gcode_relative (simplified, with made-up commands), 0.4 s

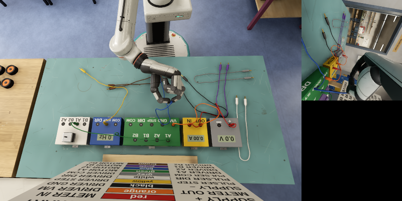R 801 -27 175, 90 14 -41, -11 99 8, 0, tips 25 54 155, 26 77 157, 9 64 89, -15 61 79, -32 60 72. Base. Camera 983 -98 774, -32 -2 -95, 7 100 -5

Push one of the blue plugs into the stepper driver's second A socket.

G91 G1 X37.8 Y-44.8 Z-27.9 A-0.1 B-1.5 C-0.8 S0.0
